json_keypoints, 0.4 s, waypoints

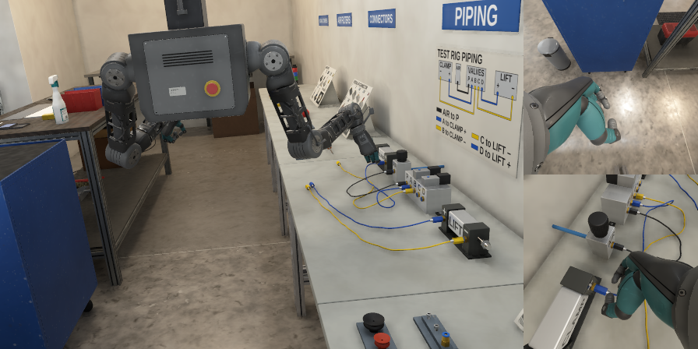R 383 -640 868, 46 -38 -80, -89 -12 -45, 12, tips 17 28 106, 17 67 108, 6 44 74, -10 40 66. L 507 195 990, 53 -27 -80, 28 -84 47, 13, tips 17 -27 106, 17 -67 108, 6 -44 74, -10 -41 66. Base. Camera -1489 -251 1447, 95 5 -31, 2 -100 -9
{"right": {"points": [328.1, -594.2, 963.8, 397.6, -638.0, 874.8, 368.8, -641.9, 860.2], "thumb": [16.7, 27.6, 106.2], "index": [17.3, 66.6, 107.6], "middle": [6.5, 43.6, 73.8], "ring": [-9.8, 40.5, 66.2]}, "left": {"points": [442.7, 227.5, 1086.1, 511.2, 180.9, 997.7, 501.9, 208.6, 982.1], "thumb": [17.5, -27.2, 106.1], "index": [17.3, -66.9, 107.6], "middle": [5.9, -43.6, 74.1], "ring": [-9.9, -40.8, 65.8]}, "base": [0.0, 0.0, 0.000]}

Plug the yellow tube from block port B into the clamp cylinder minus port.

{"right": {"points": [347.6, -565.6, 990.8, 422.5, -588.4, 898.4, 396.6, -605.6, 887.6], "thumb": [16.7, 26.7, 106.6], "index": [17.2, 66.6, 108.0], "middle": [6.5, 43.7, 74.0], "ring": [-9.8, 40.5, 66.4]}, "left": {"points": [443.0, 227.5, 1086.3, 511.6, 180.8, 998.0, 502.3, 208.7, 982.3], "thumb": [17.5, -26.8, 105.7], "index": [17.9, -66.6, 107.5], "middle": [5.8, -43.6, 74.1], "ring": [-9.9, -40.8, 65.9]}, "base": [-0.1, 0.0, 0.000]}
